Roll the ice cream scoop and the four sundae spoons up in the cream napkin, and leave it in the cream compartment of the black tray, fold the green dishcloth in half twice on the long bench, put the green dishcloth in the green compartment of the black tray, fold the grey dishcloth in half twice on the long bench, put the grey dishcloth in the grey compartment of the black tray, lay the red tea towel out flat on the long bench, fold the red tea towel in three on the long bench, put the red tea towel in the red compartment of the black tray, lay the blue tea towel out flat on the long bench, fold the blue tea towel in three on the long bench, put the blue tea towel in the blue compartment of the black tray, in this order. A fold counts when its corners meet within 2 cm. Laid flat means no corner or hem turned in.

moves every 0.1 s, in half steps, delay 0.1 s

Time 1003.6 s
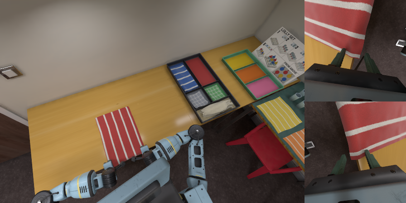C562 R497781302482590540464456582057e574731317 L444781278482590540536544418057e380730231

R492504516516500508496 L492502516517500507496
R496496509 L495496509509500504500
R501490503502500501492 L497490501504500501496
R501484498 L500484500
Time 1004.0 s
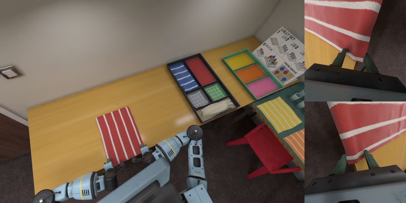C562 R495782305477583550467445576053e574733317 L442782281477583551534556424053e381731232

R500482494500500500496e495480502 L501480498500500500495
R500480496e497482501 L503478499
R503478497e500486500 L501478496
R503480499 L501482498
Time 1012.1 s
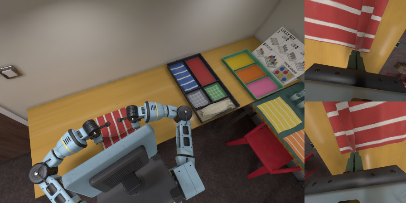C562 R480764341502600496459504591002e555723345 L426764317502600496541496409002e373722264

R490520515478500491500e472502500 L490518515478500489500e516500519
R492520516478500489500e470490499 L492518516478500491500e520490521
R492516514476500489500e467496498 L493516517478500491500e526496527
R494518515476500491500e465500497 L494520515476502489500e526502527
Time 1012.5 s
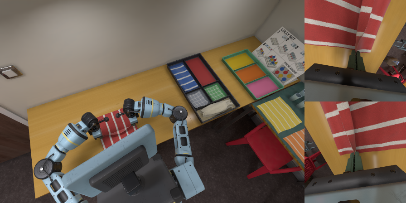C562 R478768345510597479460523589002e548723345 L424768321509597479540477411002e377723268

R494522515476500491500e463498496 L495524513475500488500e525500523
R495520513476500489500e459498495 L496524511476500489500e530498527
R496518511476500489500e455500493 L496522511476500489500e534500528
R496520511476500489500e452502492 L496522509476500491500e540504530
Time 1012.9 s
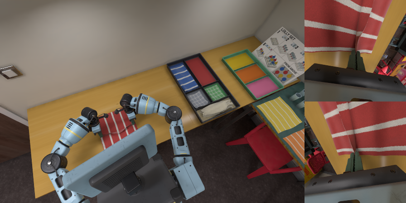C562 R477772348517591461463543583002e540723344 L423772324517590461537457417002e383723274

R496520511476500489500e446506490 L495522509476500491500e542508531
R495516509482500491500e453508488 L495516509481500493500e537510527
R495512507487500495500e463508490 L497510507487500495500e529510520
R499506502493500497500 Le516504513
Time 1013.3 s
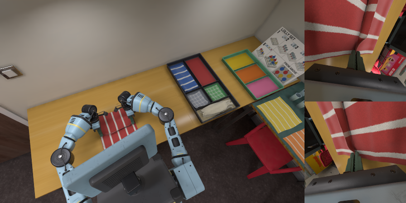C562 R476777350524581447467559574002e530724342 L422777326524581446533441426002e392724280

R500502500 L500504500498500499500
L500500500
hold
R500500500500500500515 L500500500498500499515
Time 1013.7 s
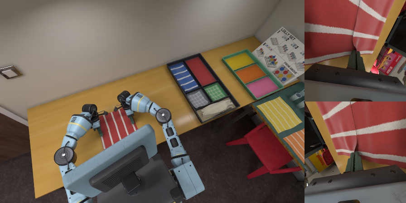C562 R475777350525579444468561572002e527725341 L422777326525579444532439428002e394725282

R501498496500500500508 L501498496498500499508
R503496493500500500514e506488500 L503496493500500500516e493488497
R504494491 L504494491e491484495
R503492493500500500509 L503494493500500500508
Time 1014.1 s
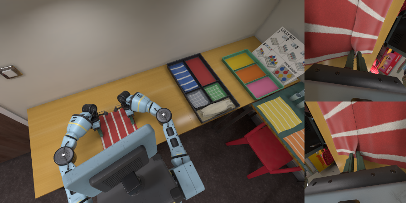C562 R476777350525579444468561572010e528724342 L423777325525579444532438428010e393724281

R500488500 L500490500
R497484507 L495484507
R496484509 L496480509
R496484511 L498482512e515484506
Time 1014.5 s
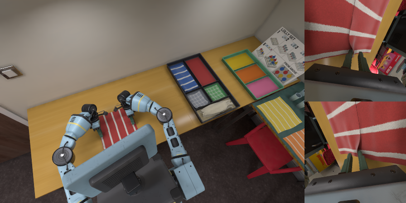C562 R476774350525579444468561572019e528722342 L422774325525579444532438428018e393722281

R495484513e483488493 L498482512500500500505
R495484513502500501503e482484495 L495482513502500501504
R496486511507500503500 L496484511507500503500
R496486509512500507505 L496484511515500506504
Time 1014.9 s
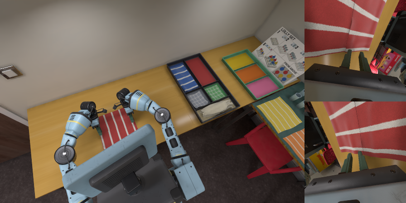C562 R475771352525579444468561572021e525720341 L422771328525579444532439428022e396720283

R496480511522500511500 L495478513522500511500
R497472514529500513504 L494472515527500513508
R495470513533500515500 L492470516532500512500
R492470514533500515505 L491470518533500515505
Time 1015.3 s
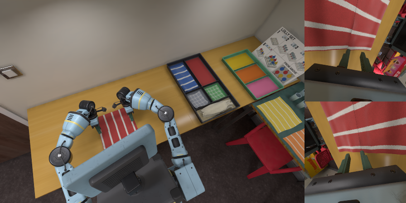C562 R474766355519588457464547580030e531714341 L421766331519588457536453420031e392713280

R488466519531500514500 L490464520533500515500
R487460523531500514506 L491458522531500514505
R487456523532500512500 L491456524531500514500
R489454522532500512500 L491460522532500512503
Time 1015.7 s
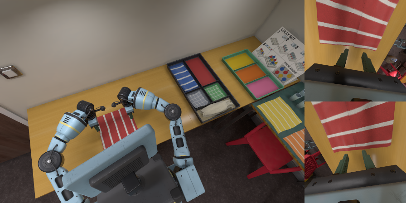C562 R471759358509598480460522589041e538705341 L418758335509597480540478411041e387704274

R493462519525500512500 L491466518526500510500
R494474515518500509500 L492476514519500507500
R496490509509500504500 L496488509509500504500
R499496504504500501505
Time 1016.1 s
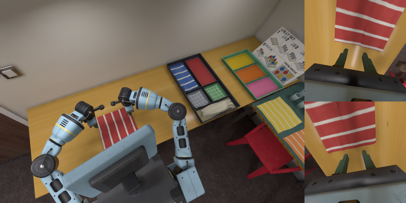C562 R470751362500600499459501591041e543699340 L417751339501600499541499409044e385699269

R500500500500500500500
R500500500
hold
hold
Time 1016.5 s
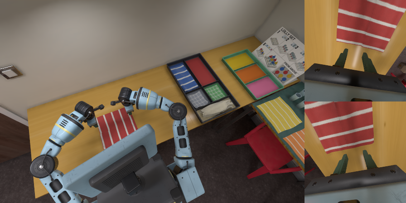C562 R469750363500600500459500591046e543699340 L417750339501600500541500409044e385698269

hold
R500500500500500500503
hold
R500500500500500500495
hold
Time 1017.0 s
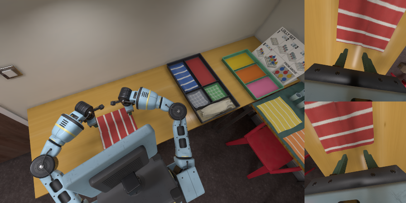C562 R469750363500600500459500591048e543699340 L417750339501600500541500409044e385698269

hold
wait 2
B496500500
B484500500
L501500496 B468500500
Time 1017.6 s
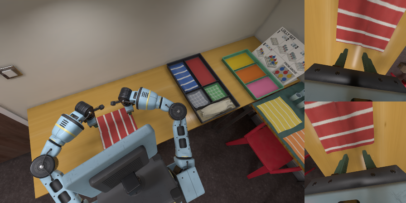C562 R470751362500600500459500591043e543699339 L417751339501600500541499409044e385698269

B454500500
B448500500
B449499500
B458499500
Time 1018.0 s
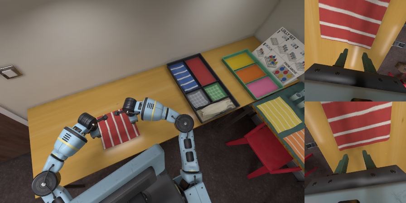C562 R478750343500600500459500591043e550699323 L425750320500600500541500409044e392699253

L499502504 B472500500
B489500500
hold
hold
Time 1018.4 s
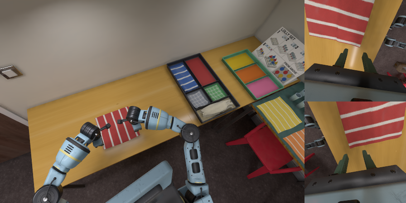C562 R483750334500600500459499591043e556699311 L430750310500600500541500409044e398698240

hold
hold
hold
hold
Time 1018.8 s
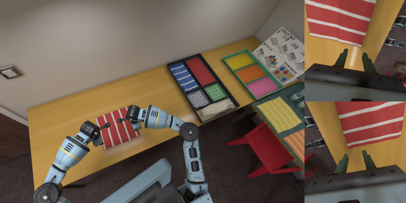C562 R482750335500600500459500591043e556699312 L429750311501600500541500409044e397699241

hold
R499510502 L497512501
R499524504 L497524503
R497538507 L495538507
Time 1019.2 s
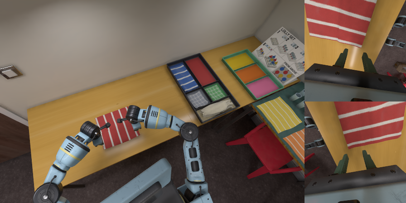C562 R482752335500600500459500591043e556699312 L429752311501600500541500409044e397699241

R498546510 L494548510
R496550509 L494552510
R497552507 L494552510
R495552507 L495552507499500502500
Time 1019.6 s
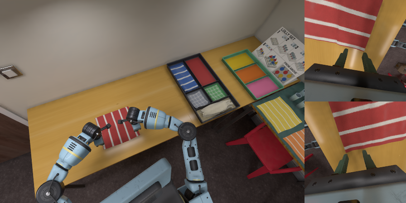C562 R481762337500600500459500591043e555704313 L428762314501600500541500409044e397704243

R497550507 L497552503
R497552507 L499550504502500501500
R495552507 L499550504
R496542505 L498540506
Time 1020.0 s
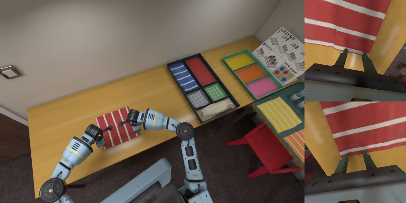C562 R481773339500600500459500591043e554710315 L427774315500600500541500409044e396710244

R499528502 L500530504
R499514502 L501514503
hold
hold
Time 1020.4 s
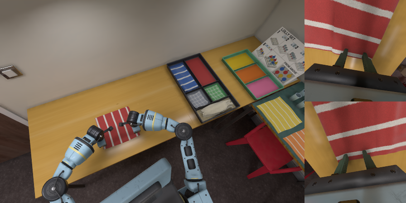C562 R480779339500600500459500591043e553713315 L427779315500600500541500409044e397713245

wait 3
L499500502
hold
hold
L500500500
hold
hold
R500502500
R500504500 L500502500
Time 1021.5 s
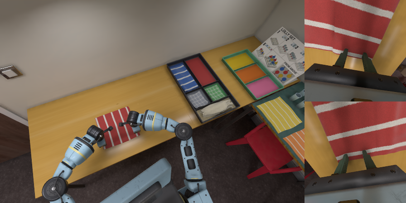C562 R480779339500600500459500591043e553713315 L427779316500600500541500409044e397713245

R500506500 L500504500
R501504498 L500506500
R502504494 L502506494
R504506489 L504504489
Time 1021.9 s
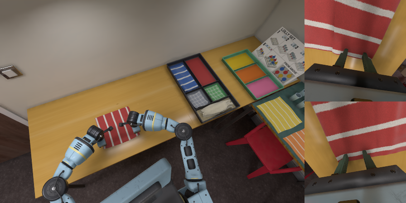C562 R480779339500600500459500591043e553714315 L427780316500600500541500409044e397714246

R509504482 L507506481
R511504476 L509506476
R512504475 L512504475
R510504474 L512504475
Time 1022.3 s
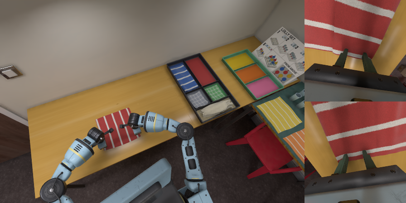C562 R482779336500600500459500591043e555713316 L429780312500600500541501409044e395713244

R510504474 L510504474
R512504475 L511504472
R512504475 L513504473
R512504475 L512504475
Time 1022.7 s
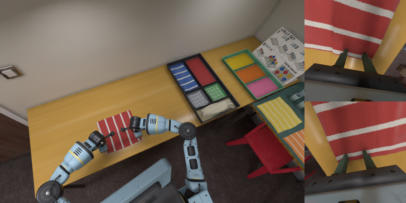C562 R484779330500600500459500591043e559712316 L431780307500600500541501409044e392712241

R510504474 L510504474
R512504475 L511504472
R513504473 L511504472
R513504473 L512504475
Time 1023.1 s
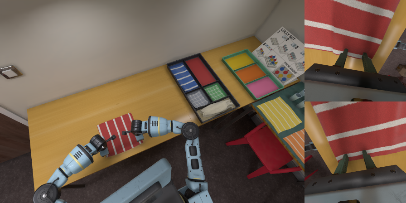C562 R486779325500600500459499591043e562712316 L434780301500600501541501409044e390711239

R510504474 L512504475
R510504474 L513504473
R512504475 L511504472
R513504473 L510504474
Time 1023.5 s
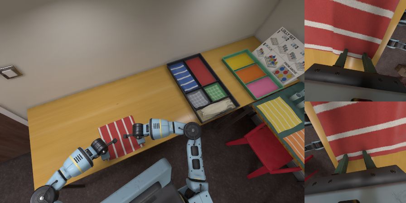C562 R489779320500600500459500591043e565711316 L436780296500600500541501409044e388711237

R512504475 L512504475
R512504475 L512504475
R512504475 L510504474
R510504474 L510504474
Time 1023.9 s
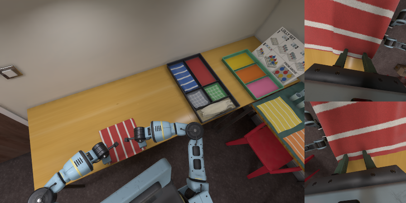C562 R491779314500600500459500591043e567710316 L438780290500600500541501409044e387710235

R509504478 L511504478
R507504483 L508504484
hold
L501504496
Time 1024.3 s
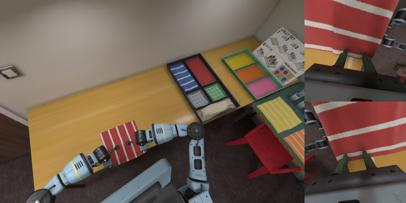C562 R493779310500600500459500591043e569710315 L440780286500600500541501409044e386710233

hold
hold
hold
R501496498502500501504 L499494497502500501504
